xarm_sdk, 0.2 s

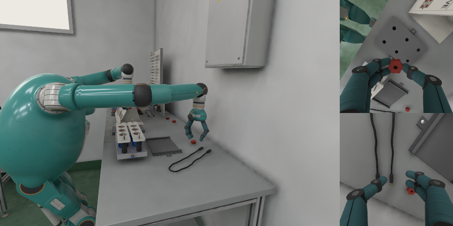R 628 -362 78, -1 2 -100, -47 88 3, 40, tips 0 -29 146, 12 28 147, -12 28 147. L 391 60 170, -2 -1 -100, 89 46 -3, 22, tips 0 20 145, 12 -20 146, -12 -18 146. Base. Camera 114 -1058 390, 45 87 -22, 89 -46 2
right.set_servo_cartesian([627.6, -361.5, 78.3, 178.4, -0.1, -152.0])
right.set_gripper_position(271)
right.move_thumb(0.0, -29.3, 145.7)
right.move_index(11.5, 28.1, 146.9)
right.move_middle(-11.5, 27.9, 146.7)
left.set_servo_cartesian([390.7, 59.8, 169.8, -178.4, 0.1, 117.2])
left.set_gripper_position(146)
left.move_thumb(0.0, 19.8, 144.6)
left.move_index(11.5, -19.9, 146.0)
left.move_middle(-11.5, -18.0, 145.8)
base.move(0.0, 0.0, 0.0)

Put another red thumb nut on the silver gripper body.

right.set_servo_cartesian([627.8, -361.7, 78.1, 178.4, 0.1, -152.0])
right.set_gripper_position(272)
right.move_thumb(0.0, -29.4, 145.7)
right.move_index(11.5, 27.9, 146.8)
right.move_middle(-11.5, 28.2, 146.7)
left.set_servo_cartesian([390.9, 59.7, 169.8, -178.4, 0.0, 117.2])
left.set_gripper_position(44)
left.move_thumb(0.0, 4.7, 138.9)
left.move_index(11.5, -7.2, 141.9)
left.move_middle(-11.5, -7.9, 141.7)
base.move(4.7, 1.1, 4.2)
